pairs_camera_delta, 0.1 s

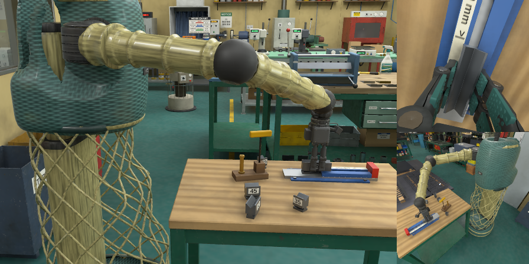R 424 115 1388, 0 96 29, -8 29 -95, 30. Base. Camera 563, -1 -96 -29

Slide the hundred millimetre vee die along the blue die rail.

position x=+7 y=-1 z=+1 rotation rx=+0.2 ry=-0.2 rz=-0.3 grip=-29 | base forward=+0 left=+0 turn_left=+0.0
